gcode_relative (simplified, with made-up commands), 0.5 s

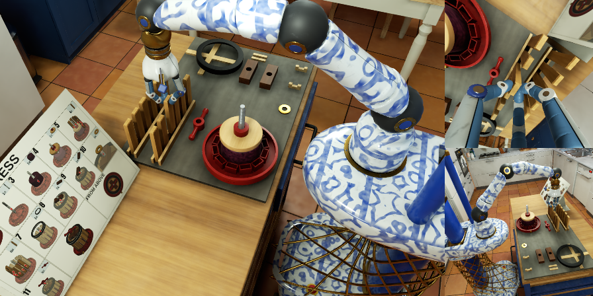R 616 88 174, 1 1 -100, 100 0 1, 4, tips 0 -19 146, 5 2 146, -5 3 146. Base. Camera 205 748 938, 22 -58 -79, -94 -35 0

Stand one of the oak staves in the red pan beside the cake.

G91 G1 X-101.7 Y54.7 Z19.9 A-0.6 B-0.1 C-9.1 S24.7
